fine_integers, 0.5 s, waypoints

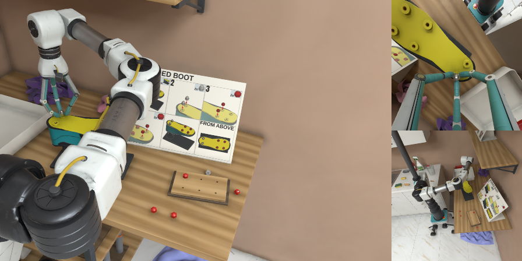R 538 177 186, 0 0 -100, -31 95 0, 16, tips 0 -15 199, 12 7 199, -12 8 199. Camera -238 -471 840, 78 19 -60, 29 -95 8
53806,17731,18556,-4913,31014,6,1646,0,-1533,19897,1234,684,19881,-1232,755,19888

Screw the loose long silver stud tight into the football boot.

53851,17729,18640,-22822,21598,77,2490,0,-1941,19904,1619,893,19896,-1617,1010,19888
